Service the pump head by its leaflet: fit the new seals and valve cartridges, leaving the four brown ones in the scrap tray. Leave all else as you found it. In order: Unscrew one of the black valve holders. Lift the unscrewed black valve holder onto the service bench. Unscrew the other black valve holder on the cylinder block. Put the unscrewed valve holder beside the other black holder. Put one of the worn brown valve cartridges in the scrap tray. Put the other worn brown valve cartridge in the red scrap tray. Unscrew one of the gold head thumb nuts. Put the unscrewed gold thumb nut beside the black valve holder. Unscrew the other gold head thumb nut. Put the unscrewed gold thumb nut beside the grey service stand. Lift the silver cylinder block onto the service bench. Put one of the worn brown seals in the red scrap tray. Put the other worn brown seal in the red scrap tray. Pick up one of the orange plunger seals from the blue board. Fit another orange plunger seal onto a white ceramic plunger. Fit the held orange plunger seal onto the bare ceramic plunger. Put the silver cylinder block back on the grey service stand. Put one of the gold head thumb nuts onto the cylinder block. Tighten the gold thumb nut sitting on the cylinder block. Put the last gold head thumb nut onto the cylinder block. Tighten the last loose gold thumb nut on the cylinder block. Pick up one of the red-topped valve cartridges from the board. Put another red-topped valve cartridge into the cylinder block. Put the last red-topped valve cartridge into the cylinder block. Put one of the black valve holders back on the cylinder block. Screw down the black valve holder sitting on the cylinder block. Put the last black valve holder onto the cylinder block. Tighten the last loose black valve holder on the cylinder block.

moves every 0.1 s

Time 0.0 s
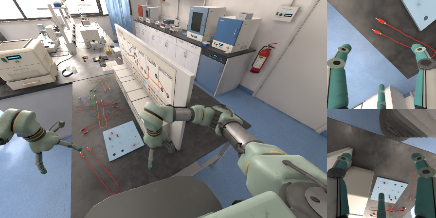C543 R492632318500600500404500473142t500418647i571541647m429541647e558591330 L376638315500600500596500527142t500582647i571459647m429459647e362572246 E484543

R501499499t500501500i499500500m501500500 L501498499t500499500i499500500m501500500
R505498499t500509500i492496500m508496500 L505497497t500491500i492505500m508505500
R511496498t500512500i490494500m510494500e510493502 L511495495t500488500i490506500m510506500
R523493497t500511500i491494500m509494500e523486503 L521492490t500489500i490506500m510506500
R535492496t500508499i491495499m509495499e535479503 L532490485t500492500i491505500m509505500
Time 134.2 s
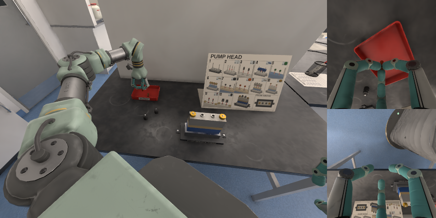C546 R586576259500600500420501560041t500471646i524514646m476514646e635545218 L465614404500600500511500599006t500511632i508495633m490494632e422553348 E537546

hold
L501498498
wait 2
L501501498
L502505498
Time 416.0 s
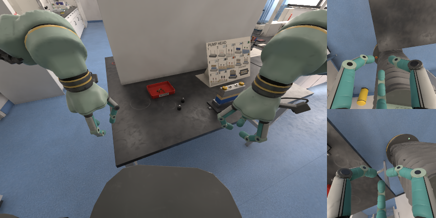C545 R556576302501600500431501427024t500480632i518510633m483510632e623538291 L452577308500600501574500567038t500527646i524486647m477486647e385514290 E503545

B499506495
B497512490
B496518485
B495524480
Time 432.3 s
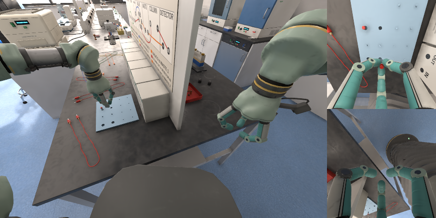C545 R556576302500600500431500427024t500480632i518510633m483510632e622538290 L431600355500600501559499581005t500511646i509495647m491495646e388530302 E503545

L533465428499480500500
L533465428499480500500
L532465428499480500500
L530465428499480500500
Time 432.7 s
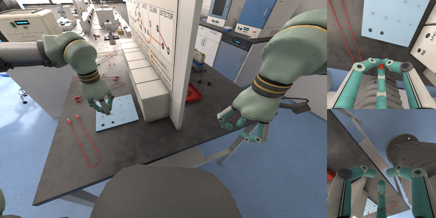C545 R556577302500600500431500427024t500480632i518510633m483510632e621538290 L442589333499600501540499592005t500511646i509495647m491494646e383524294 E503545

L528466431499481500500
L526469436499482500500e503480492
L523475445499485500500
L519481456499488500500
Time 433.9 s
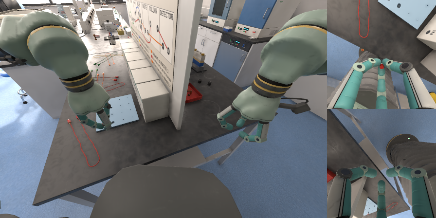C545 R555577302500600500431500427024t500480632i518510633m483510632e621538290 L452578308500600500517500599005t500511646i508495647m491495646e384516291 E503545

B496511507
B491522514
B486534522
B481544528
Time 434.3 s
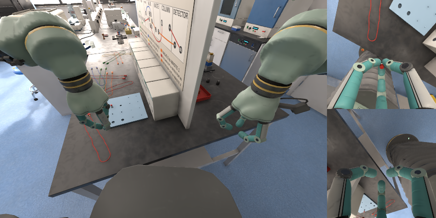C545 R554577302500600500431500427024t500480632i518510633m483510632e618538290 L451577307499600500517501599005t500511646i508495647m491495646e381516289 E503545

B478552533
L498499498501500500500 B476557537
B474559539
B474559539
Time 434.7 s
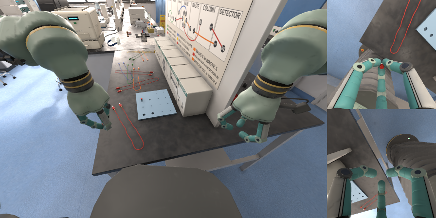C545 R556577302500600500431500427024t500480632i518510633m483510632e626538289 L452578308499600500517500599005t500511646i508495647m491495646e389516293 E503545

B475557537
B478552534
B481545529
B485536524
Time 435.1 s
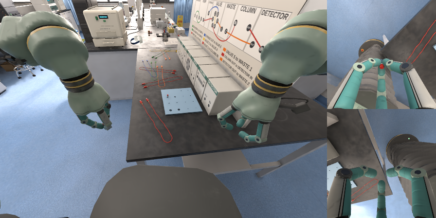C545 R556576302501600500431501427024t500480632i518510633m483510632e626538290 L453578308500600501517499599005t500511646i508495647m491495646e388516293 E503545

B490525516
L505498500 B495513508
B499506507
B503508518
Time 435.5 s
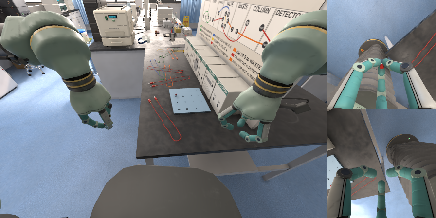C545 R556577302500600500431500427024t500480632i518510633m483510632e623538289 L453578309499600501517500598005t500511646i508495647m491495646e385516293 E503545

B506515535
B508523550
B510530561
B511533567
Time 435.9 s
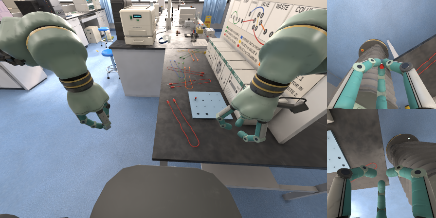C545 R555577302500600500431500427024t500480632i518510633m483510632e624538287 L451578308499600500517500599005t500511646i508495647m491495646e386516292 E503545

B510533568
B509530564
B508525554
B506519540
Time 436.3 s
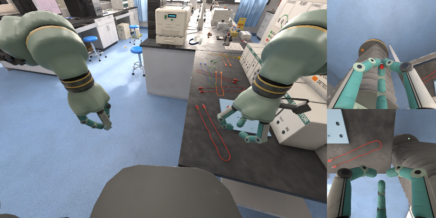C545 R556576302501600500431500427024t500480632i518510633m483510632e624538288 L452578308500600501517499599005t500511646i508495647m491495646e387516292 E503545

B504511524
hold
hold
hold
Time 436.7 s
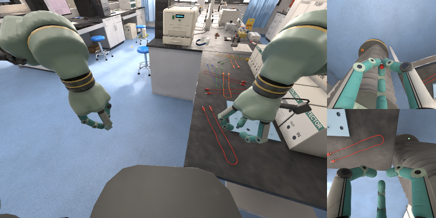C545 R556577302500600500431500427024t500480632i518510633m483510632e622538290 L452578308499600501517500598005t500511646i508495647m491495646e384516291 E503545

hold
hold
hold
hold
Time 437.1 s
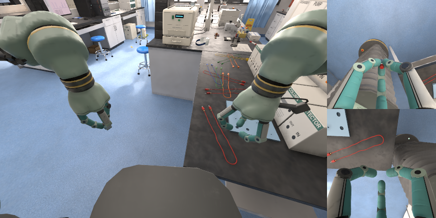C545 R556577302500600500431500427024t500480632i518510633m483510632e622538290 L452578308499600501517500599005t500511646i508495647m491495646e384516291 E503545

hold
hold
Rt500498502i502501501m498501502 Lt500491495m509508494
Rt500486510i512507509m488507510
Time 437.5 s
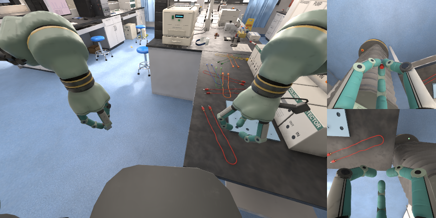C545 R555577302500600500431500427026t500479633i519510633m482511633e621538290 L452578308499600501517500599005t500511646i508495647m490495646e384516291 E503545

Rt500466516i531518516m469518516
Rt500451513i543525513m457525513
Rt500454505i539523506m460523506
Rt500469498i527516498m472516498
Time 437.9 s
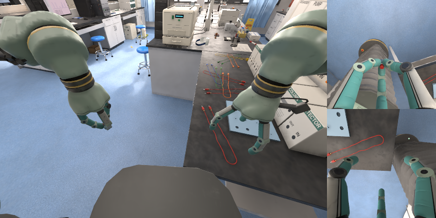C545 R555577302500600500431500427118t500433649i558533649m443533649e621538290 L452578308499600501517500599005t500511646i508495647m490495646e384516291 E503545

hold
hold
hold
hold
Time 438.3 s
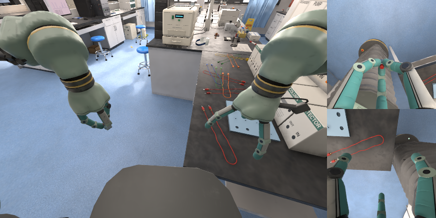C545 R555577302500600500431500427142t500418646i571541647m429541646e621538290 L452578308499600501517500599005t500511646i508495647m490495646e384516291 E503545

R501499500t500501500i499500500m501499500
R504501505t500513500i492495500m509495500
R508504512t500513500i489494500m511494500
R515509522t500512500i490494500m510494500 Lm510506495
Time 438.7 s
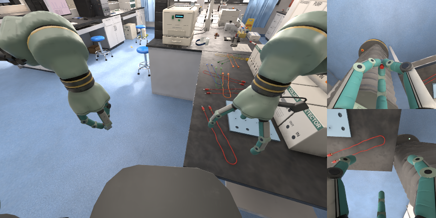C545 R557577304500600500431500427126t500430646i562536647m438536647e622538290 L452578308499600501517500599005t500511646i508495647m490495646e384516291 E503545

R522514531t500507500i491495500m510494500
R531520541t500505500i490494500m510494500
R538526549t500505500i490494500m510494500
R543529554t500505500i490494500m510494500
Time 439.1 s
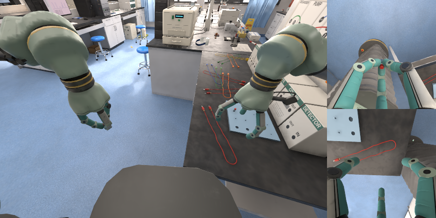C545 R566584318500600499431499427104t500437647i551529647m450529647e626541286 L452578308499600501517500599005t500511646i508495647m490495647e384516291 E503545

R545531557t500507500i490494500m510494500
R546531559t500508500i490494500m510494500
R546531561t500508500i490494500m510494500
R545532561t500509500i490494500m510494500
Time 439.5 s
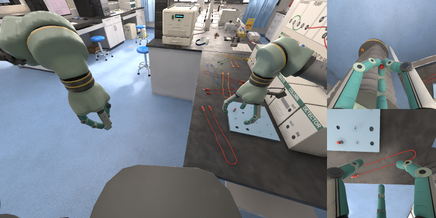C545 R581595337500600499431499427080t500446647i539523647m461522647e627546285 L452578308499600501517500599005t500511646i508495647m490495647e384516291 E503545

R544534559t500509500i489494500m510494500
R543533559t500509500i489494500m511494500
R542531559t500512500i489494500m511494500 Lt499492496i490506494m510507494
R539528555t500512500i489494500m511494500
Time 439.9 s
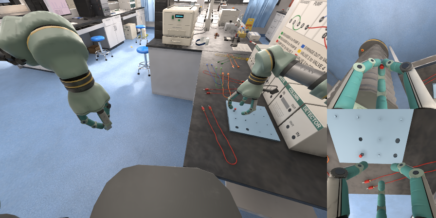C545 R595605357500600499431499427053t500459647i527516647m473515647e623550290 L452578308499600501517500599005t500511646i508495647m490495647e384516291 E503545

R533525548t500512500i489494500m511494500
R524524535t500512500i495497500m505497500
R515522521t500512500i495497500m505497500
R507516510t500512500
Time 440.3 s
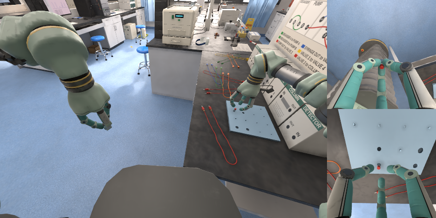C545 R603614368500600499431500427031t500473647i519511647m481511647e616553298 L452578308499600501517500599005t500511646i508495647m490495647e384516290 E503545

Rt500502499i494497498m505497498
Rt500501499i494496498m506497498
Rt500501499i498499499m501499499
R499499499t500505499i497498499m503498499
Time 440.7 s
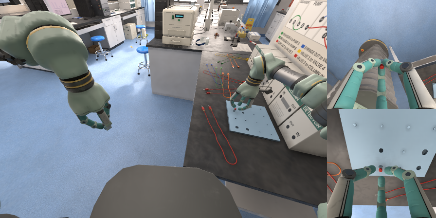C545 R604615368500600500431500427022t500477646i514508646m485508645e615555298 L452578308499600501517500599005t500511646i508495647m490495647e384516291 E503545

hold
R499500500t500503500
R498502502t500500501i504502501m497502501
R497506503
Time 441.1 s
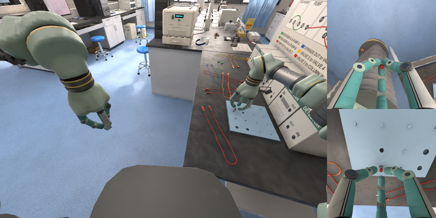C545 R603616369500600500431500427019t500480646i514508646m486508645e614555299 L452578308499600501517500599005t500511646i508495647m490495647e384516291 E503545

R498509502t500500501 Lt499492496m511507493
R499511501m498501501
R499511499
R499510499
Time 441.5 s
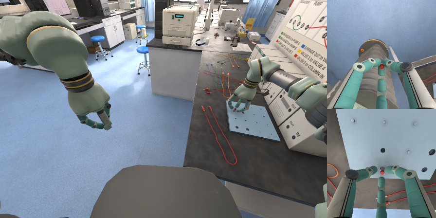C545 R603620370500600500431500427023t500480647i517510646m483510646e613557300 L452578308499600501517500599005t500511646i508495647m491495646e384516291 E503545

R499508499
R500505499
hold
hold
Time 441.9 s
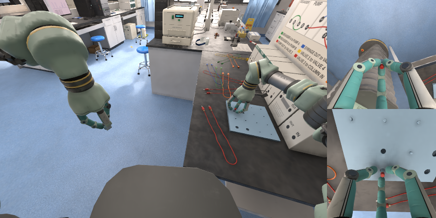C545 R603622370500600500431500427023t500480647i517510646m483510646e613558300 L452578308499600501517500599005t500511646i508495647m491495646e384516291 E503545

hold
R499499499
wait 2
R500498498
R500498497
hold
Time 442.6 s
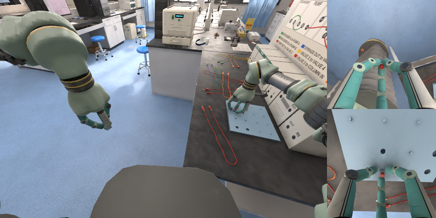C545 R603622370500600500431500427023t500480647i517510646m483510646e613558299 L452578308499600501517500599005t500511646i508495647m491495646e384516291 E503545

R500498497
hold
hold
hold
Rt500505500i496498500m504498500
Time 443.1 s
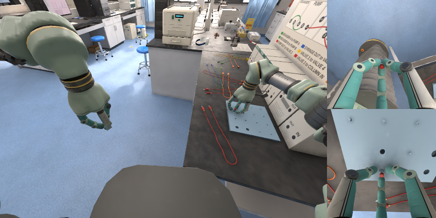C545 R603622369500600500431500427023t500480647i517510646m483510646e614558299 L452578308499600501517500599005t500511646i508495647m491495646e384516291 E503545

hold
Rt500505500m504498500
Rt500505500i496498500m504497500
Rt500505500i496498500m504497500
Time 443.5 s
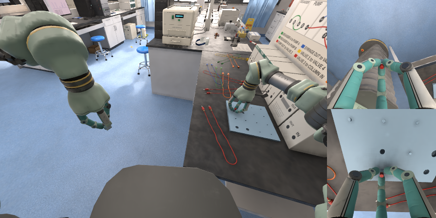C545 R603622369500600500431500427012t500487647i513507646m488507647e614558299 L452578308499600501517500599005t500511646i508495647m491495646e384516291 E503545

Rt500505500i496498500m504497500
Rt500505500i496498500m505498500
Rt500501499i499499499m502499499
Rt500503498i495497497m506497497
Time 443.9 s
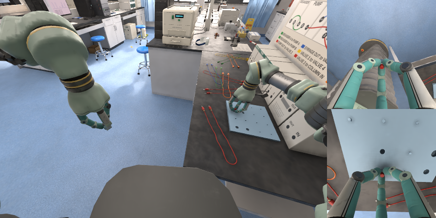C545 R603622369500600500431500427007t500490647i511506647m490506647e614558299 L452578308499600501517500599005t500511646i508495647m491495646e384516291 E503545

Rt500507496i491495495m510494494
Rt500509496i489494494m511493493 Lt499492496i491506494
Rt500508496
hold
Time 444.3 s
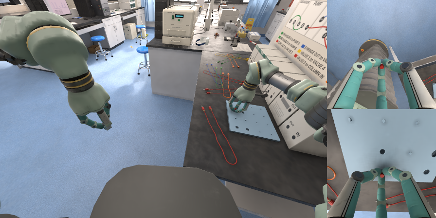C545 R603622369500600500431500427005t500491646i510506646m491505646e614558299 L452578308499600501517500599005t500511646i509495646m491495646e384516291 E503545

hold
R500497499m510494494
R500494499
R500491499
R499489498
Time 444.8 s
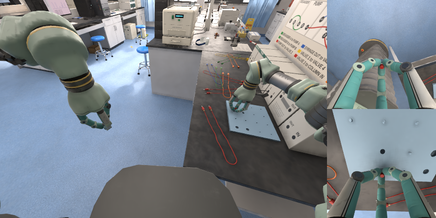C545 R603621369500600500431500427005t500491646i510506646m491505646e614558299 L452578308499600501517500599005t500511646i509495646m491495646e384516291 E503545

R499486498
R499482498
R500480499
R499481499
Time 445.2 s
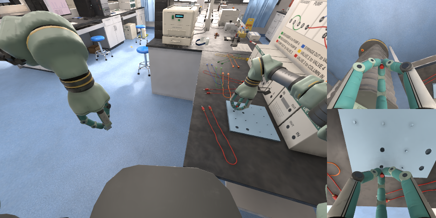C545 R603616369500600500431500427005t500491646i510506646m491505646e614555299 L452578308499600501517500599005t500511646i509495646m491495646e384516291 E503545

R499486499
hold
hold
hold
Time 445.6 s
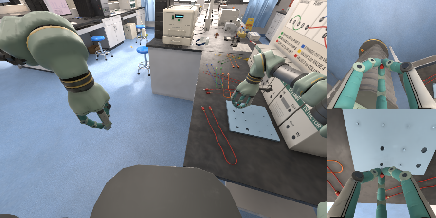C545 R603613369500600500431500427005t500491646i510506646m491505646e614553299 L452578308499600501517500599005t500511646i509495646m491495646e384516291 E503545

hold
R499491497
R497485495
R491480485500502500500
R483479474500503500500
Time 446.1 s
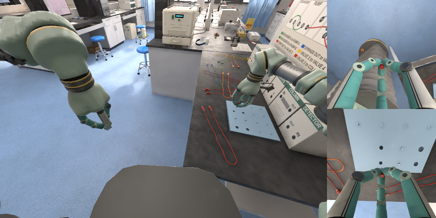C545 R602610368500600500431500428005t500491646i510506646m491505646e615551298 L452578308499600500517500599005t500511646i509495646m491495646e384516290 E503545

R474477461500504500500
R467473452500505500500
R461470446500506500500
R457469442499506500500
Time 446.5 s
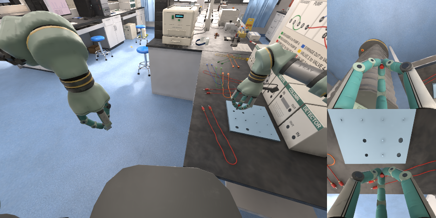C545 R593602355501600501427501431005t500491646i510506646m491505646e622548291 L452578308499600501517500599005t500511646i509495646m491495646e384516291 E503545

R456468439499507501500
R456468437499507501500
R457468436499507501500
R458469436499506500500
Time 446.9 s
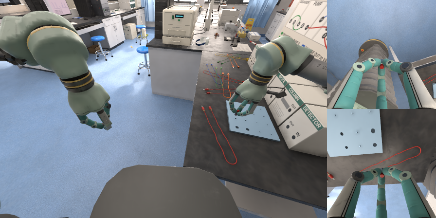C545 R579592336500600501422501437005t500491646i510506646m491505646e627545285 L452578308499600500517500599005t500511646i509495646m491495646e384516291 E503545

R458469437499506500500
R458469439499506500500
R460470442499506500500
R463472447499506501500
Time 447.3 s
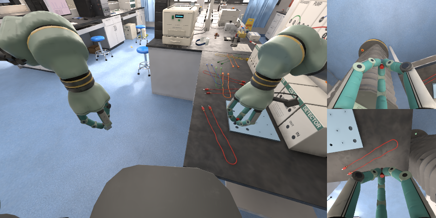C545 R566583316501600501418501442005t500491646i510506646m491505646e626541285 L452578308499600501517500599005t500511646i509495646m491495646e384516291 E503545

R470478456499505501500 Lt499491496i491505495m510508494
R477484465499504501500
R485491478
R492495488499501500500
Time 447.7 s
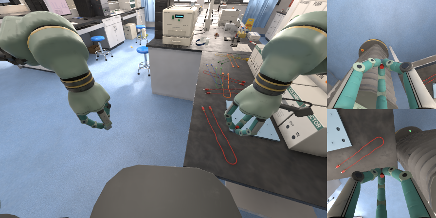C545 R558577304500600501416501447005t500491646i510506646m491505646e623539289 L452578308499600501517500599005t500511646i509495646m490495647e384516291 E503545

hold
hold
hold
B499499499
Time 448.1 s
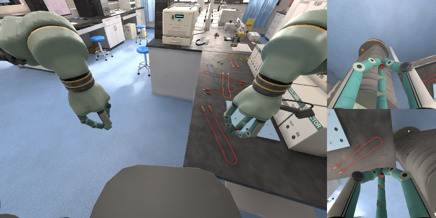C545 R557577303501600500415500447005t500491646i510506646m491505646e622539290 L452578308499600501517500599005t500511646i509495646m490495647e384516291 E503545

Ri489496494 B494493490
B484482475
B474470460
B467463451
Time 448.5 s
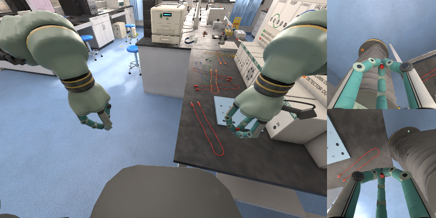C545 R558576302501600499415501447005t500491646i510506646m490505647e621539292 L453578307500600500517500599005t500511646i509495646m490495647e383515289 E503545

B466463449
B471468456
B481478470
B492491487
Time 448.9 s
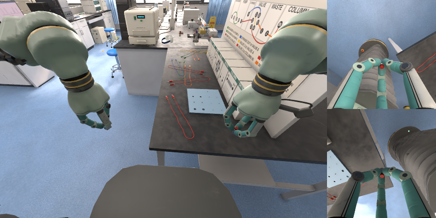C545 R556577304500600501415500447005t500491646i510506646m490505647e619539292 L451577309498600501517499598005t500511646i509495646m490495647e381516293 E503545

B499497498
B501495501
B500490501
B499484500
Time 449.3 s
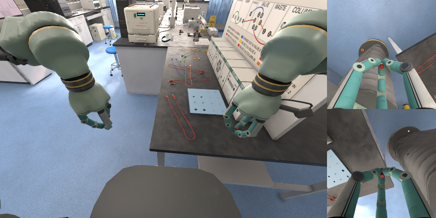C545 R557577303501600499415501447005t500491646i510506646m490505647e623539289 L453578308500600500517500599005t500511646i509495646m490495647e385516290 E503545

B498479500
B498475500
B498471501
B497467501
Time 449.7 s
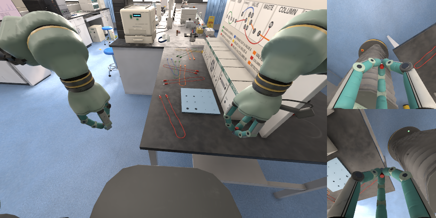C545 R557577303501600500415500447005t500491646i510506646m490505647e621539290 L452578308499600501517499599005t500511646i509495646m490495647e383516291 E503545

B497464501
B497460501
B497456501
Lt499491495i492505495m511508493 B496452501
